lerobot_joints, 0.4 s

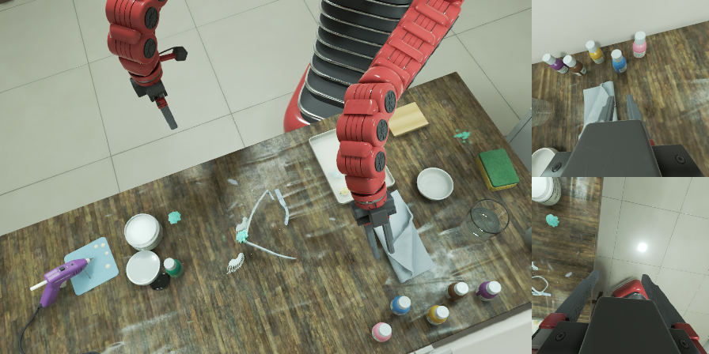R joints 43 33 -21 3 7 -36 42, 692 -276 147, 0 0 -100, -64 -77 0, 80. L joints 31 25 -21 6 -40 -27 46, 796 310 81, 37 44 -81, 65 -75 -11, 22. Torso joints 577. Camera 1111 253 1021, -36 -24 -90, -42 91 -7
{"right_j1.pos": 42.6, "right_j2.pos": 33.2, "right_j3.pos": -21.2, "right_j4.pos": 2.6, "right_j5.pos": 7.0, "right_j6.pos": -35.8, "right_j7.pos": 41.6, "right_grip.pos": 100, "left_j1.pos": 30.6, "left_j2.pos": 24.9, "left_j3.pos": -20.9, "left_j4.pos": 6.0, "left_j5.pos": -40.0, "left_j6.pos": -27.5, "left_j7.pos": 45.9, "left_grip.pos": 27, "t1.pos": 577.0}

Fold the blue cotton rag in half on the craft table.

{"right_j1.pos": 42.5, "right_j2.pos": 33.2, "right_j3.pos": -21.2, "right_j4.pos": 2.6, "right_j5.pos": 7.0, "right_j6.pos": -35.7, "right_j7.pos": 41.5, "right_grip.pos": 100, "left_j1.pos": 31.3, "left_j2.pos": 25.3, "left_j3.pos": -22.3, "left_j4.pos": 4.4, "left_j5.pos": -45.0, "left_j6.pos": -27.2, "left_j7.pos": 44.9, "left_grip.pos": 34, "t1.pos": 577.0}
